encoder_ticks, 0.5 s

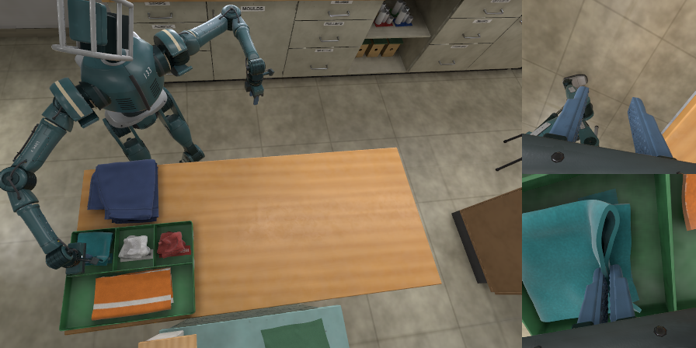R joints 69 67 -86 63 -88 77 118, 447 -540 44, -8 5 -100, 83 -55 -9, 5. L joints 97 100 -97 121 -91 90 -88, 307 447 175, 1 0 -100, 94 -34 1, 44. Torso joints 412. Base. Camera 940 -160 1323, -25 30 -92, 64 76 8
2837,2816,1068,2768,1050,2928,3394,5,3157,3180,940,3421,1012,3075,1043,44,412,0,0,2048

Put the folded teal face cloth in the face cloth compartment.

2864,2820,1077,2770,1060,2995,3391,0,3157,3180,940,3421,1012,3075,1043,44,412,0,0,2048
